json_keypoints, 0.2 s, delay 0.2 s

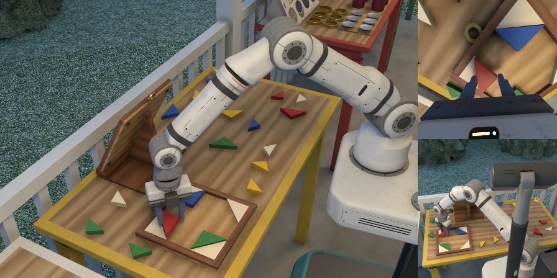R 551 362 50, -1 0 -100, -79 -61 0, 47. Base. Camera 142 1140 960, 29 -75 -60, -94 -35 -1
{"arm": {"points": [551.2, 362.3, 170.5, 577.2, 382.9, 50.3, 523.8, 341.9, 50.6]}, "base": [0.0, 0.0, 0.000]}

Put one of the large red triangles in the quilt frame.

{"arm": {"points": [550.5, 361.1, 167.4, 575.1, 380.7, 47.3, 524.7, 341.9, 47.5]}, "base": [0.1, 0.0, 0.000]}
